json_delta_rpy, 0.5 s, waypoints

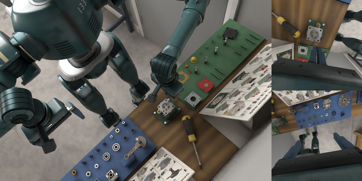R 348 -229 298, 0 0 -100, 0 -100 0, 110. L 423 107 107, 0 0 -100, -100 0 0, 4. Base. Camera 692 -94 888, -42 14 -89, 66 72 -20

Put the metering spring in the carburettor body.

{"right": {"position": {"x": 0.1, "y": -0.1, "z": 0.0}, "rotation": {"roll": 0.1, "pitch": 0.0, "yaw": 0.0}}, "left": {"position": {"x": 9.7, "y": -38.8, "z": -17.9}, "rotation": {"roll": -0.2, "pitch": -0.2, "yaw": -0.4}, "grip": 0.00}, "base": {"forward": -0.4, "left": 0.1, "turn_left": 0.0}}
